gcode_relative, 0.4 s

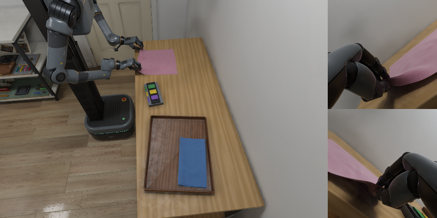R 359 -99 40, 65 0 -76, 76 7 64, 0, tips 17 40 122, 24 56 125, 6 53 123, -13 41 60. L 382 134 39, 65 0 -76, -76 8 -64, 0, tips 17 -39 122, 24 -55 125, 6 -54 124, -13 -42 60. Base. Camera 437 -1127 953, 6 58 -81, 99 -11 -1

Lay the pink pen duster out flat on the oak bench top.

T1 G91 G1 X-8.9 Y0.9 Z4.7 A0.0 B0.0 C0.0 S42.9
T1 M100 (thumb) -0.4 -7.7 0.1
T1 M100 (index) 0.4 7.5 -1.3
T1 M100 (middle) 0.0 7.4 -1.5
T1 M100 (ring) 0.2 -0.8 4.5
T2 G91 G1 X-11.4 Y-0.8 Z4.9 A0.0 B0.0 C0.0 S42.6
T2 M100 (thumb) -0.5 7.6 0.6
T2 M100 (index) 0.0 -6.9 -0.8
T2 M100 (middle) 0.0 -7.8 -0.1
T2 M100 (ring) 0.1 2.4 2.2
